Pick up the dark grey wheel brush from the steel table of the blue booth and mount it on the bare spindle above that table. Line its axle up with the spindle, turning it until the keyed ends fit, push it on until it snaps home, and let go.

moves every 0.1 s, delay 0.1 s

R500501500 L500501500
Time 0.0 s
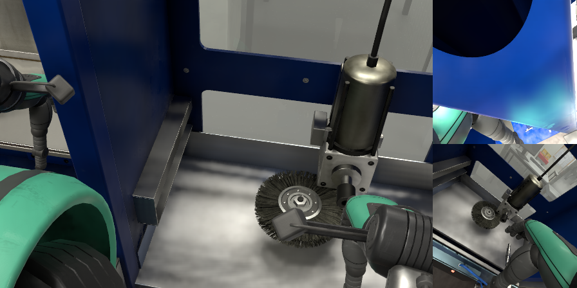C545 R542633328500600500521500598096t515488623i521606624m504606625r487607622l472604602e508615233 L438630381499600499480499402096t515512623i521394624m504394625r487393622l472396602e378642333

R501504502500503504500
R504508504499509509500
R506512506498512512500
R507513507499513513500
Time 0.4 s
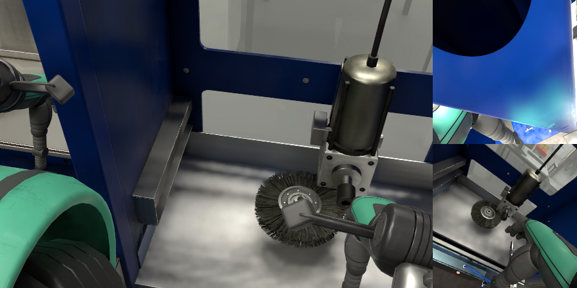C545 R543635329491600499529503596096t515488623i521606624m504606625r487607622l472604602e509615234 L438630381499600499480499402096t515512623i521394624m504394625r487393622l472396602e378642333

R506513507499513514500
R506512506499513514500
R506513506498513513500
R505513507498513513500
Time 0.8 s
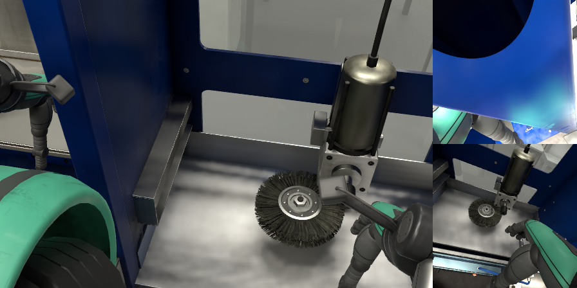C545 R545640332471596501545513588096t515488623i521606624m504606625r487607622l472604602e513616238 L438630381499600499480499402096t515512623i521394624m504394625r487393622l472396602e378642333

R505513507499513513500
R505514507499513513500
R505514506499513513500
R506514507499513513500
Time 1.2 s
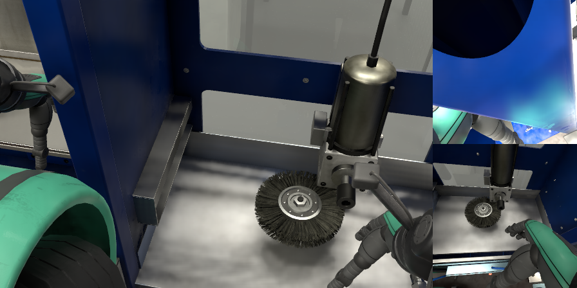C545 R546645336453588506557525578096t515488623i521606624m504606625r487607622l472604602e515617241 L438630381499600499480499402096t515512623i521394624m504394625r487393622l472396602e378642333

R505514507498513513500
R504514507498513513500
R504515507499513513500
R505515507499513513500
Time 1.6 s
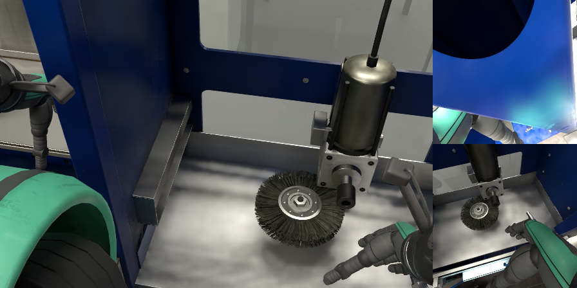C545 R548651339438577515565540565096t515488623i521606624m504606625r487607622l472604602e517619245 L438630381499600499480499402096t515512623i521394624m504394625r487393622l472396602e378642333

R504515507499513514500e502502506
R504515507499514513500
R504516507498514513500
R503516507498513513500
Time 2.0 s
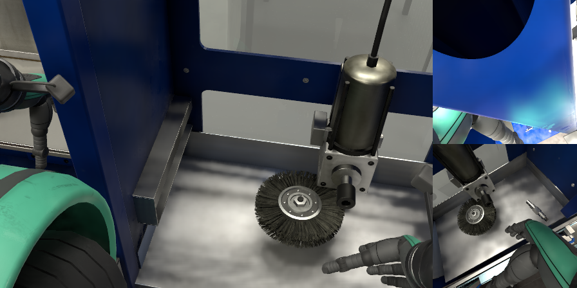C545 R549656343428563528567554551096t515488623i521606624m504606625r487607622l472604602e517620248 L438630381499600500480499402096t515512623i521394624m504394625r487393622l472396602e378641333

R503515508499513513500
R503516508499513513500
R503516508499513513500
R503516508498513513500
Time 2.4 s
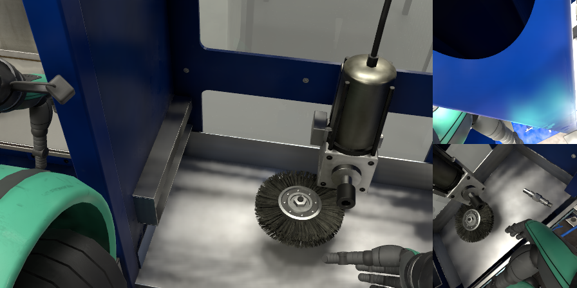C545 R551662347423549541563569537096t515488623i521606624m504606625r487607622l472604602e517623251 L438630381499600499480499402096t515512623i521394624m504394625r487393622l472396602e378641333

R503516508498513513500
R502516508499513514500
R502517508499513514500
R502517508498513513500
